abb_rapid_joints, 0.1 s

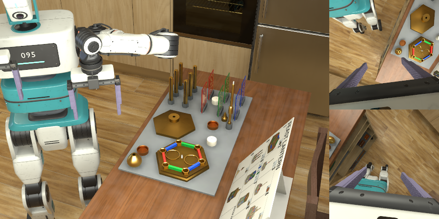R joints 118 32 -77 119 125 -101 93, 289 -97 1168, 0 0 -100, 0 -100 0, 128. L joints 106 51 -77 112 -70 109 -114, 383 218 1134, 0 0 -100, 0 100 0, 128. Torso joints 400. Base. Camera 1518 254 1997, -78 13 -61, 17 99 -1
T_ROB_R: MoveAbsJ [118.4,32.0,-77.3,118.7,125.2,-101.1,93.0], vmax, fine, tool0;
T_ROB_R: g_MoveTo 128.0;
T_ROB_L: MoveAbsJ [106.2,50.8,-77.0,112.4,-69.9,109.0,-113.8], vmax, fine, tool0;
T_ROB_L: g_MoveTo 128.0;
Set_torso [400.1];
Set_base [0.0,0.0,0.0];

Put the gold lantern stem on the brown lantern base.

T_ROB_R: MoveAbsJ [118.4,32.0,-77.3,118.8,125.2,-101.0,93.1], vmax, fine, tool0;
T_ROB_L: MoveAbsJ [106.2,50.8,-77.0,112.4,-69.9,109.0,-113.7], vmax, fine, tool0;
Set_base [26.8,1.5,7.0];
